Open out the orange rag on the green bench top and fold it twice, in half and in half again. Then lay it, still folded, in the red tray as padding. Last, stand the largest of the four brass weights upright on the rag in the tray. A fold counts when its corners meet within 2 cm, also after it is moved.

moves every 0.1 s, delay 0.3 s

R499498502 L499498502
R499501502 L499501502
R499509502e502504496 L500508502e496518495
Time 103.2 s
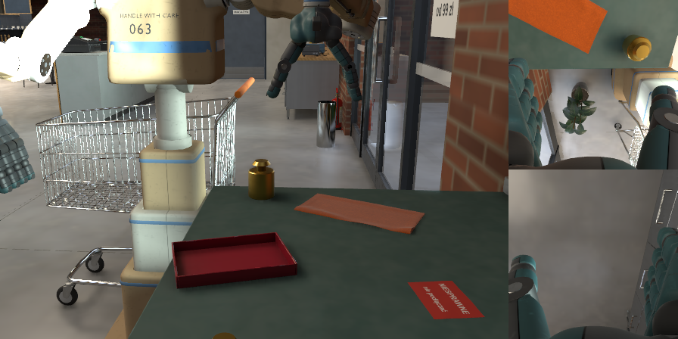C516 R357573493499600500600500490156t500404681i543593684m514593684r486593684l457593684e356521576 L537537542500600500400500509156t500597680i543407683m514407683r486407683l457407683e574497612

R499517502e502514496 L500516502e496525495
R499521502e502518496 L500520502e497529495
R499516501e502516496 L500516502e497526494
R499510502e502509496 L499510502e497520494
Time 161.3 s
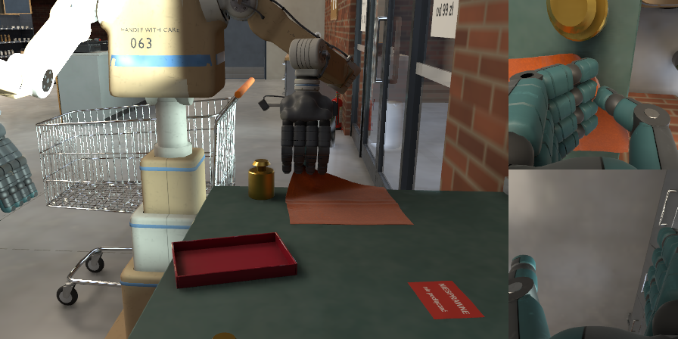C516 R357583493499600500600501490156t500404681i543593684m514593684r486593684l457593684e357531576 L532582538499599488508512599000t500514679i543495678m514495678r486495678l457496678e561537620

L497497474503500499500
L497501474503500500500
L497505474503500500500
L497507475503500499500
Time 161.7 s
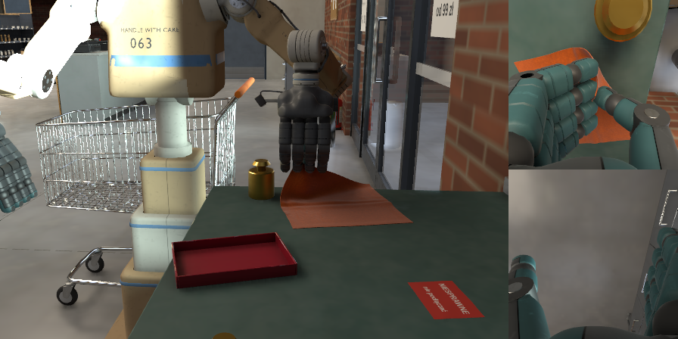C516 R357583493499600500600501490156t500404681i543593684m514593684r486593684l457593684e356531576 L530579526499600492508508599000t500514679i543495678m514495678r486495678l457496678e552541605

L497507475504500498500
L498508476505500498500
L498509478507500499500
L498510480509500499500
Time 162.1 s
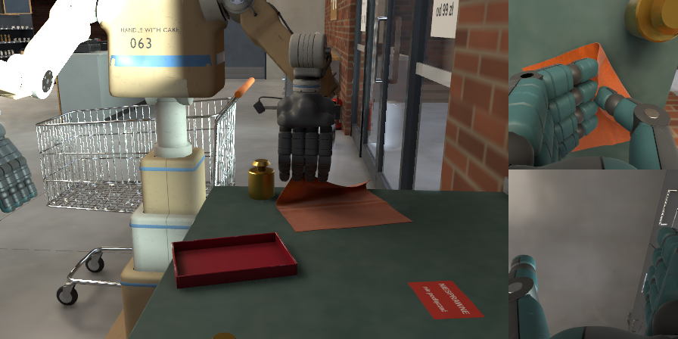C516 R357583493499600500600501490156t500404681i543593684m514593684r486593684l457593684e356531576 L529582514499600499509501600000t500514679i543496678m514495678r486495678l457496678e541542592

L498510482510500498500
L498510485510500498500
L498509487508500498500
L499507491506500498500i500510494m500510494r500510494l500510494
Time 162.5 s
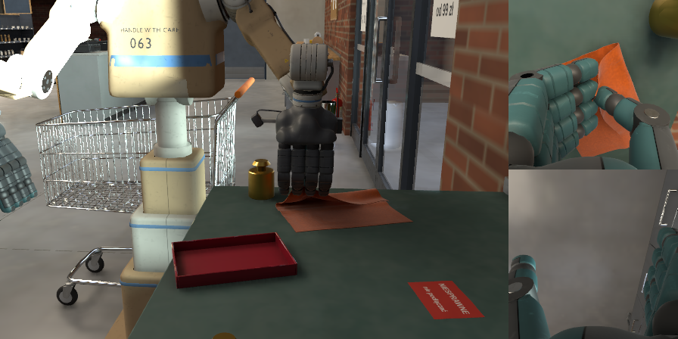C516 R357583493499600500600501490156t500404681i543593684m514593684r486593684l457593684e356532576 L529586506500599510509490599000t500514679i543496678m514495678r486496678l457496678e532538581

L500504495504500498500
L500502499502500499500
L499499501
hold
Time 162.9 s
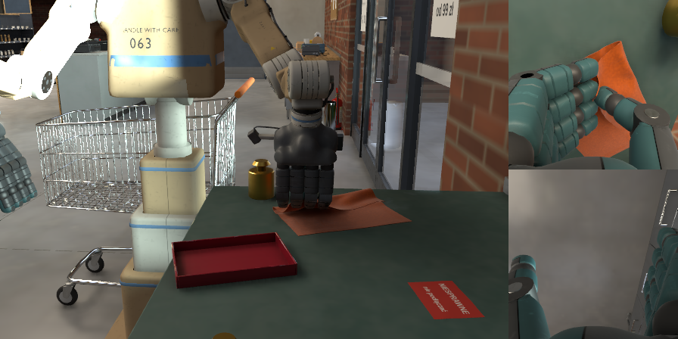C516 R357583493499600500600501490156t500404681i543593684m514593684r486593684l457593684e356532576 L528591499501597526508474596000t500514679i543496678m514496678r486496678l457496678e519527566

hold
hold
hold
hold
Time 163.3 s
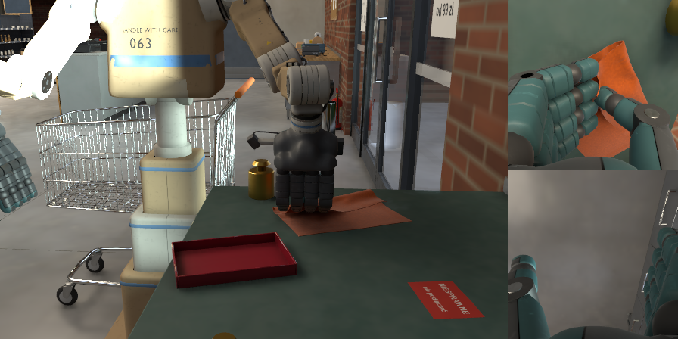C516 R357583493499600500600501490156t500404681i543593684m514593684r486593684l457593684e356532576 L528592499502596527508473596000t500514679i543496678m514496678r486496678l457496678e519526565

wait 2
L499496502
L498494500499500500500
L496490498497500500500
L494488496497500500500
L494488494497500500500
